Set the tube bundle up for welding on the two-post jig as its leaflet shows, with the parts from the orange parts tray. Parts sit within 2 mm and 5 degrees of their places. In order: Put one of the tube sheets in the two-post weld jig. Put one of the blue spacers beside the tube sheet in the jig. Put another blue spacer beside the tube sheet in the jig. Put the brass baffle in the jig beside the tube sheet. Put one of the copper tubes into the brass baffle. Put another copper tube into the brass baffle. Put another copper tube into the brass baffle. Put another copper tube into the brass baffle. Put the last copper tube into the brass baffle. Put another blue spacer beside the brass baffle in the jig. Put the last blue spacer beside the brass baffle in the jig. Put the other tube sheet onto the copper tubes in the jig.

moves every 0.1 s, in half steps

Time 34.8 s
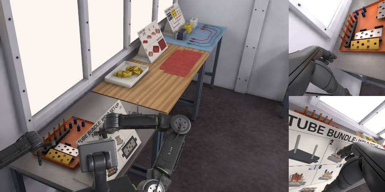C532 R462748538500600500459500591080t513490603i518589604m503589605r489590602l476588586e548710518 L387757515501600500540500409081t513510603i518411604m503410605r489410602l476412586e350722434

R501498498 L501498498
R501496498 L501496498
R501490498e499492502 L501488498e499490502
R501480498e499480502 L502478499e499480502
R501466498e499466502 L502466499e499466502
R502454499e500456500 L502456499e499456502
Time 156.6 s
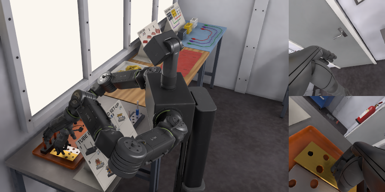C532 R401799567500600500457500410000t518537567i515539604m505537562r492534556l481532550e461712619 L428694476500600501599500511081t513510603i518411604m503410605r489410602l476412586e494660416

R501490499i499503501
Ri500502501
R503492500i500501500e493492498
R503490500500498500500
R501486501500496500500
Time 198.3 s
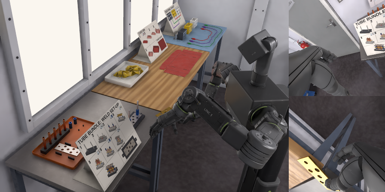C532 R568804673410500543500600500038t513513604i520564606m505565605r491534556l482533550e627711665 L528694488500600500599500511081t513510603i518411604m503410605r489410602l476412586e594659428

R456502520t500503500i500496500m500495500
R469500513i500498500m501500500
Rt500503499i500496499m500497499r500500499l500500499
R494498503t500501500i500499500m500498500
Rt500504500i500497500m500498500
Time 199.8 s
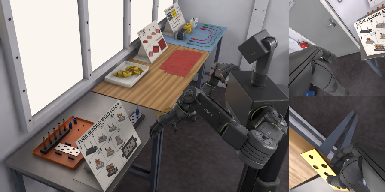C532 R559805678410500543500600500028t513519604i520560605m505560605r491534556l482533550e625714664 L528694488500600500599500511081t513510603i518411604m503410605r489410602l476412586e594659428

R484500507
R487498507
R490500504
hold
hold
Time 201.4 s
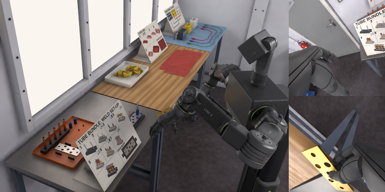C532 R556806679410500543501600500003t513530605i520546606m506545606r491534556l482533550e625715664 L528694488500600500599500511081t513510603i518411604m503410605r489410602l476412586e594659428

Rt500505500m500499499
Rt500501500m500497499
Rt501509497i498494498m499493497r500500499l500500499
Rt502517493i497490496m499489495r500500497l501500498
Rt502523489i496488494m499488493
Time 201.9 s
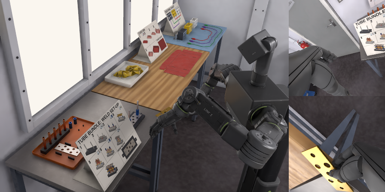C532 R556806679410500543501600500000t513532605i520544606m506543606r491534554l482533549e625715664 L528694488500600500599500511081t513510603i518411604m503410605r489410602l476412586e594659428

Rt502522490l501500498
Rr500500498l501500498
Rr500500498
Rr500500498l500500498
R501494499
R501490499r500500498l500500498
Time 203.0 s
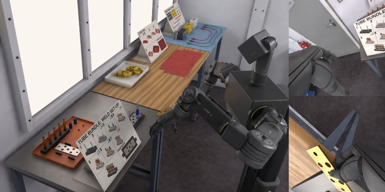C532 R556802679410501543501600500000t512532604i517544605m501542605r492534548l482534544e623711665 L528694488500600500599500511081t513510603i518411604m503410605r489410602l476412586e594659428

R500470497t502521490r500501499l500501499
R499472496
R497472497
R494474497
R490476498
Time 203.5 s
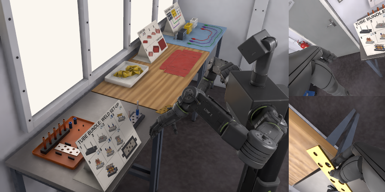C532 R555797679410501543501600500000t512532604i517544606m501542605r492535548l482535543e621705667 L528694488500600500599500511081t513510603i518411604m503410605r489410602l476412586e594659428

R487478498t501521491i499487495r500501499
R484480498
R482482498
R479484498
R482486498
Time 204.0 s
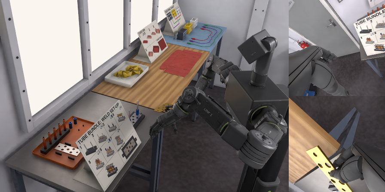C532 R552794679410501543501600500000t511532604i517544606m501542605r492536547l482535543e619703668 L528694488500600500599500511081t513510603i518411604m503410605r489410602l476412586e594659428

R486490497t500521490l500501500
hold
hold
R501496499
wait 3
R497488497500498503500
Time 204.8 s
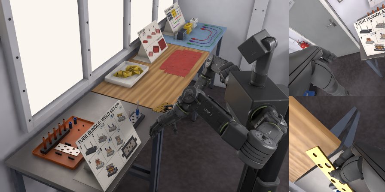C532 R550793679410501543501600500000t510532604i517544606m501542605r492536547l482535543e618702668 L528694488500600500599500511081t513510603i518411604m503410605r489410602l476412586e594659428

R490476495501496501500
R479458492503494503500
R469446491504492504500
R464440488504490504500t499521490i500487494
R459440486505490506500
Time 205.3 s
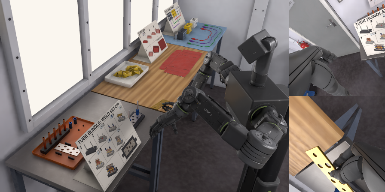C532 R545786677408498540499600501000t510532604i517544606m501542605r492536547l482535543e614696669 L528694488500600500599500511081t513510603i518411604m503410605r489410602l476412586e594659428

R457442480507488504500
R454446478507488504500t500522491i498491496
R450450473507488504500
R450454470504490504500
R449458466504492504500
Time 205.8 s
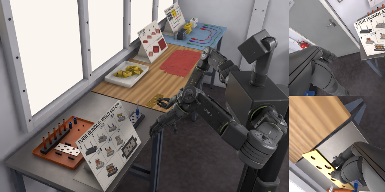C532 R537776674406495533497600505000t509531604i518542605m501543605r492536547l482535543e610689669 L528694488500600500599500511081t513510603i518411604m503410605r489410602l476412586e594659428

R449460463504492504500
R447462462504490504500
R447468459504490504500t502522490i499490495m503488493
R446474457504490504500
R445482459504492504500
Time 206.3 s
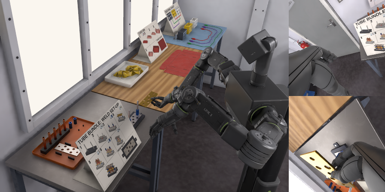C532 R526770666404492527494600507000t509531604i519542605m503544605r492536547l482535543e610692669 L528694488500600500599500511081t513510603i518411604m503410605r489410602l476412586e594659428

R443488460504492504500m500490495
R440494460504492504500
R439496459
R438498457503494503500t504522490m502487493
R439500459504494502500
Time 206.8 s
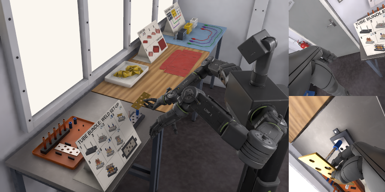C532 R514768659403489523491599510000t508532604i520541604m502545606r492536547l482535543e612707666 L528694488500600500599500511081t513510603i518411604m503410605r489410602l476412586e594659428

R440500460504494502500t505522490m502486492
R453502468501494501500
R467500476
R481500483t503522490i496490495m499491495
Rt504522490m498492496
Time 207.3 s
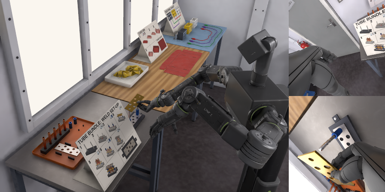C532 R503768652403488519490599511000t509532604i520542605m507544605r492536547l482535543e608715662 L528694488500600500599500511081t513510603i518411604m503410605r489410602l476412586e594659428

hold
Rt506521491i499490496m498490496
Rm499489495
Rm499488494
hold
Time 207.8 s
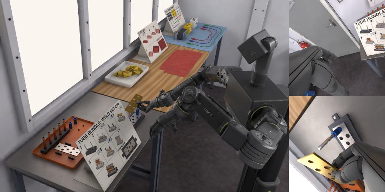C532 R502769652402488519490599511000t509533603i519542605m507545606r492536547l482535543e608716662 L528694488500600500599500511081t513510603i518411604m503410605r489410602l476412586e594659428

hold
R504498502t507520491i498489495
R504498502497500500500
R503500503493500498500
R503500503490498498500t508521491
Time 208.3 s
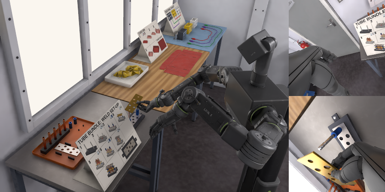C532 R502769652402488519490599510000t509533604i520542605m506545606r492536547l482535543e608715662 L528694488500600500599500511081t513510603i518411604m503410605r489410602l476412586e594659428

R501502501487498498500
R501502501484498498500
R501502501483498497500
R501502501483498497500t508521490i496489494m498487493
R501502501483498497500
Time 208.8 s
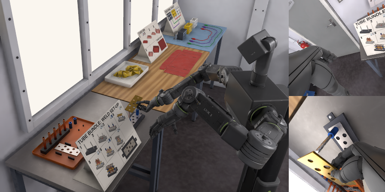C532 R502770653402493518492600499000t510533604i521542605m506545606r492536547l482535543e607713663 L528694488500600500599500511081t513510603i518411604m503410605r489410602l476412586e594659428

R501504501483498497500
R503504503483500497500
R501502501486500497500
R503500500487500498500
R503500500490498498500t508521490i496488495
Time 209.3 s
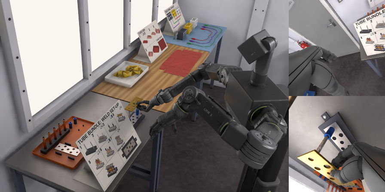C532 R502771653402497519495599488000t511533604i521542605m508545606r492536547l482535543e607712664 L528694488500600500599500511081t513510603i518411604m503410605r489410602l476412586e594659428

R501500499493498498500
R501500499496498498500
Rt508522490i493487494m496487493
hold
hold
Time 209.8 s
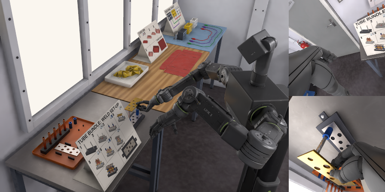C532 R502772653402499518496599484000t512532604i521542605m508545606r492536547l482535543e607711664 L528694488500600500599500511081t513510603i518411604m503410605r489410602l476412586e594659428

Rt509522490i496488494
hold
hold
Ri500490496
hold
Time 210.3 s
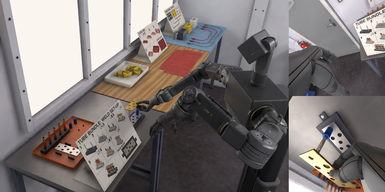C532 R502772653402499517496599485000t513532604i516542605m507543606r492536547l482535543e607711664 L528694488500600500599500511081t513510603i518411604m503410605r489410602l476412586e594659428

hold
R503498497500500503500
R503498494503500503500
R503500494504500504500
R503500494505500506500t507522489i499490495m496487492
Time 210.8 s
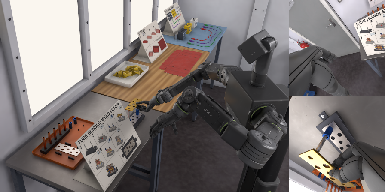C532 R502772653402497518495599486000t514532604i518543605m508544606r492536547l482535543e607712664 L528694488500600500599500511081t513510603i518411604m503410605r489410602l476412586e594659428

R503500494505500506500
hold
R503498494503500503500
hold
hold
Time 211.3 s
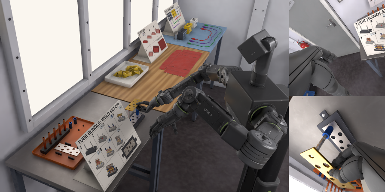C532 R502772652402495517493599488000t514532604i519543605m507544606r492536547l482535543e608714663 L528694488500600500599500511081t513510603i518411604m503410605r489410602l476412586e594659428

hold
hold
Rt505522490i498490496
hold
hold
R504496502
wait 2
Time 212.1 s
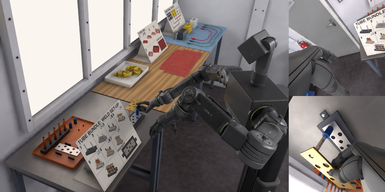C532 R502772652402495517492599488000t514532604i520543605m507543605r492536547l482535543e608714663 L528694488500600501599500511081t513510603i518411604m503410605r489410602l476412586e594659428

hold
R501498499501502501500
R501500499503504503500
R500500497504504504500
R500500497504504504500
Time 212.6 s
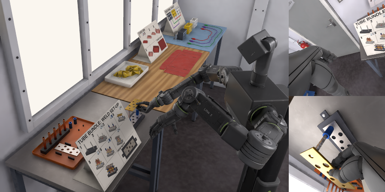C532 R502772652402493518491599490000t514532604i520543605m507543605r492536547l482535543e608715662 L528694488500600500599500511081t513510603i518411604m503410605r489410602l476412586e594659428

R500500497504504504500
R500500497503504503500
R503502497504504502500
R503502497506502500500
R503504497t504522490i497491496
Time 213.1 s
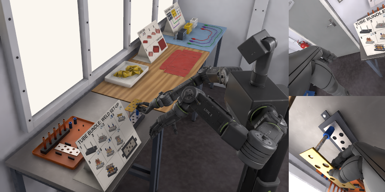C532 R501773652403491521490599493000t515532604i520543605m507543605r492536547l482535543e608717661 L528694488500600500599500511081t513510603i518411604m503410605r489410602l476412586e594659428

R501502499506500497500
R501502499506500497500
R501502499506500497500
hold
hold
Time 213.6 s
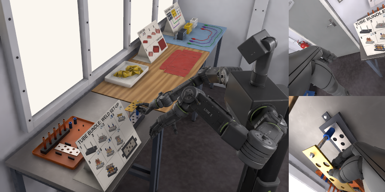C532 R501774652402493520492600497000t515532604i520543606m507543605r492536547l482535543e607718661 L528694488500600500599500511081t513510603i518411604m503410605r489410602l476412586e594659428

hold
hold
R504496499501500501500
R504496499503498503500t502522490
R504498499
R504498499501498504500
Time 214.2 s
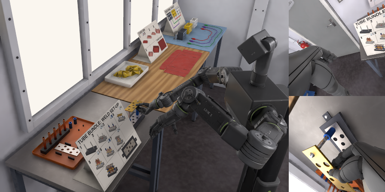C532 R501774652402492520491600498000t515532604i520544606m507543605r492536547l482535543e608718661 L528694488500600500599500511081t513510603i518411604m503410605r489410602l476412586e594659428

R506500500501498504500
hold
R504500499503498503500
R503498500504498502500
R504500499506500500500
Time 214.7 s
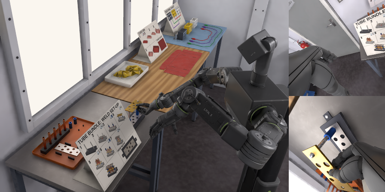C532 R502774652402490518489599499000t514532604i520544606m507543605r492536547l482535543e608719660 L528694488500600500599500511081t513510603i518411604m503410605r489410602l476412586e594659428

R503500500507500499500
R501500499506500497500
R503500500506500497500
R504500499506500497500
R504500499506500497500
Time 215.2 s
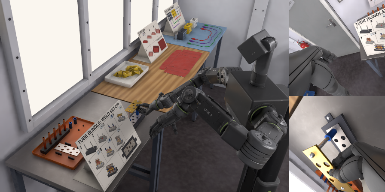C532 R502775652402491518491600503000t514532604i520544606m507543605r492536547l482535543e608719660 L528694488500600500599500511081t513510603i518411604m503410605r489410602l476412586e594659428

hold
hold
hold
R501498499t501522490i498491496m497488493
R501500499503502500500
R501500499506502497500
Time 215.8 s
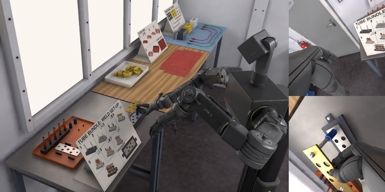C532 R502775652402491518492600504000t514532604i521544606m506543605r492536547l482535543e607719660 L528694488500600500599500511081t513510603i518411604m503410605r489410602l476412586e594659428

R501502499507500496500i497492497m498489494
R503504497506500495500
R503506497506500495500
R503508497
R503510497t502521491i497490496m500490495
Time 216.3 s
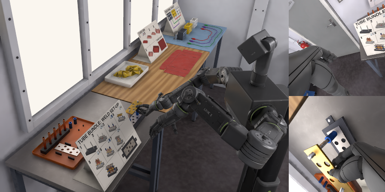C532 R502777652402494518495600509000t514533604i520545606m504543605r492536547l482535543e606720660 L528694488500600500599500511081t513510603i518411604m503410605r489410602l476412586e594659428

R503514497
R501514499
R501514499i498489495m498488493
R503514500
R503514497
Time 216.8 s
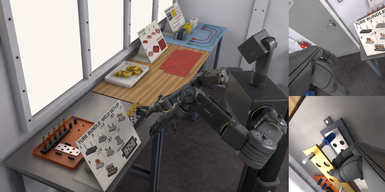C532 R501780652402494518496599509000t514533604i520544606m506543606r492536547l482535543e606722658 L528694488500600500599500511081t513510603i518411604m503410605r489410602l476412586e594659428

R504514499t501521490i497491496
R503510500
R501506499
R501502499i498489496m498489494
hold
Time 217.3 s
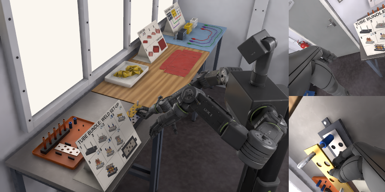C532 R501783652402494518496600509000t514533604i520545606m506543606r492536547l482535543e606724657 L528694488500600500599500511081t513510603i518411604m503410605r489410602l476412586e594659428

hold
Rt500521490i497491496m496487492
hold
hold
R503500497m497488493
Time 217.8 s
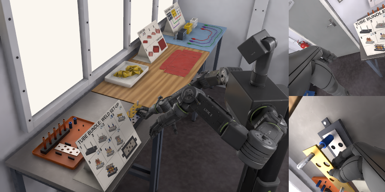C532 R501783652402494518496600509000t514532604i520544606m507543605r492536547l482535543e606724657 L528694488500600500599500511081t513510603i518411604m503410605r489410602l476412586e594659428

R504504499
R504508499499500501500
R504512499m498489494
R503514497497500503500
R503516497
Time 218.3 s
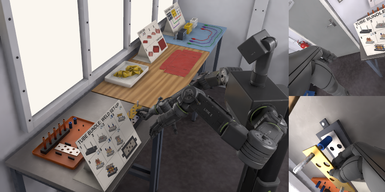C532 R502785652402494518495600508000t514533604i520544606m507544606r492536547l482535543e606725656 L528694488500600500599500511081t513510603i518411604m503410605r489410602l476412586e594659428

R503518497497500503500m497487493
R503518497
R503516497497500503500
R503516497m499489494
R503512497
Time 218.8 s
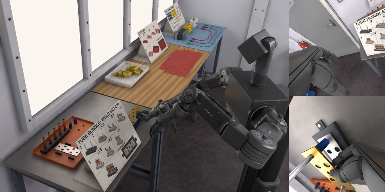C532 R502789652402493518494600506000t513533604i520544605m503544606r492536547l482535543e607729654 L528694488500600500599500511081t513510603i518411604m503410605r489410602l476412586e594659428

R502508496499500501500m501490495
Rm504492497
R503500497
Rt500520491m501490495
Ri497490496m499488493
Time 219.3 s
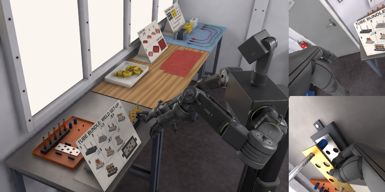C532 R502790652402492518493600506000t513533604i521544606m507544606r492536547l482535543e607730653 L528694488500600501599500511081t513510603i518411604m503410605r489410602l476412586e594659428

hold
hold
R503500497t500511496i499496498m503494497
Rt501500500i500501500m504500500
Rt501500500m503501500
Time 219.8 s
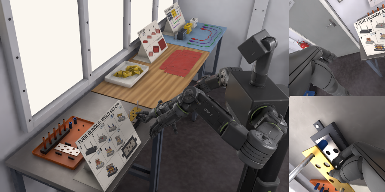C532 R502790652402492518493600506000t513531604i520544605m504543606r492536547l482535543e607730653 L528694488500600500599500511081t513510603i518411604m503410605r489410602l476412586e594659428

Rt500499499i500502500m501502500
Rt500499499i500503500m501503500
Rt500499499i500504500m501504500
Rt499495500i500507500m500509500r500500502l500498502
Rt499494500m500507499r500499503l500499502
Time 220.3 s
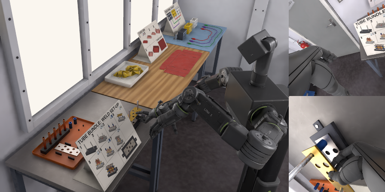C532 R502790651402492518493600506008t514528604i520549605m505549606r492536547l482535543e607730653 L528694488500600500599500511081t513510603i518411604m503410605r489410602l476412586e594659428

Rt499496500r500498506l501498505
Rt499500500l500499502
Rt500502500r500500503l500500501
Rr500500503l500500501
Rr500500502
hold
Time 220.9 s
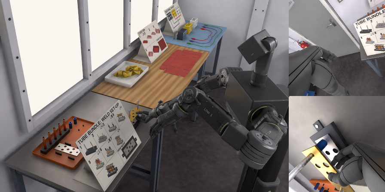C532 R502790652402492518493600506015t513525604i520553605m505553605r492534554l482533547e607730653 L528694488500600500599500511081t513510603i518411604m503410605r489410602l476412586e594659428

Rr500500501l501500503
hold
Rm500499500l500500501
R511498497l500500501e508502500
R521496496
R536496494
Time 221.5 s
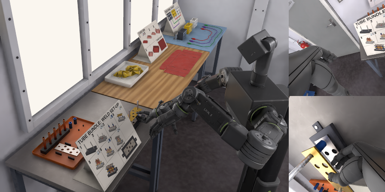C532 R503790651402492518493600506014t513526604i520553605m505552605r492534555l482533550e608730653 L528694488500600500599500511081t513510603i518411604m503410605r489410602l476412586e594659428

R545496493
R554496490
R557496490
R558496489
R555496489
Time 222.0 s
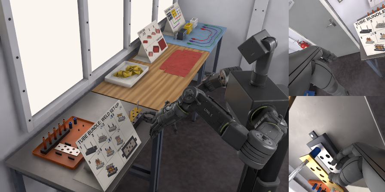C532 R514790650402493518494600506014t513526604i520553605m505552605r492534555l482533551e615728656 L528694488500600501599500511081t513510603i518411604m503410605r489410602l476412586e594659428

R546496490
R533496494
R518496496500500500500
hold
R504498499
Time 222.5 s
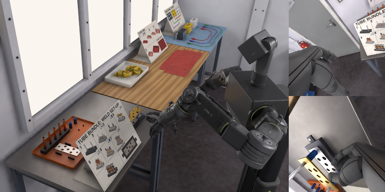C532 R519789649402493518494600506014t513526604i520553605m505552605r492534555l482533551e619726658 L528694488500600500599500511081t513510603i518411604m503410605r489410602l476412586e594659428

hold
hold
R521490502497502494500t500499500i500501500m500502500e508482512
R542478507495504489500t500498500i500503500m500503500
R569462515491508481500
R586450521488512476500t500497500i500503500m500503500
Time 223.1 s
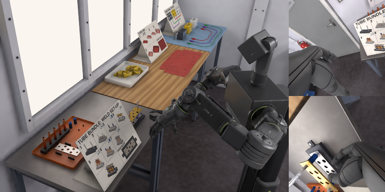C532 R526786650402500521500600502018t513524604i520555605m505555605r492534555l482533551e621720661 L528694488500600501599500511081t513510603i518411604m503410605r489410602l476412586e594659428

R591444527488512473500
R583444526488510473500
R576444522488508476500t500498500i500502500m500502500e347278507 Le497500503
R574440523487510474500
R581430536487512471500t500497500i500502500m500503500
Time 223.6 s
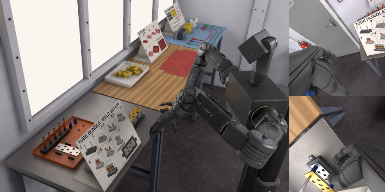C532 R542776655405519525518598493024t512521604i520558605m505558605r492534555l482533551e603682668 L527694488500600500599500511081t513510603i518411604m503410605r489410602l476412586e594659428

R586418556488516470500m500502500
R586418562489516471500t500497500i500503500m500502500
R569432553492514477500i500502500
R547452538495510483500m500501500
R525472523
